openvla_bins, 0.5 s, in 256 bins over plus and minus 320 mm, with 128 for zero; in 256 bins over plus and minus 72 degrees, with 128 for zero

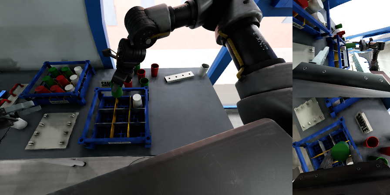R -142 -60 528, -45 45 77, 21 -79 58, 48. L -481 38 473, 76 -36 54, 46 -28 -84, 76. Base. Head -17 54. Camera 1449, 0 -58 -81

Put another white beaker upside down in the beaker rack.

130 143 150 127 136 124 90 75 144 133 145 95 180 176 128 128 128 128 128
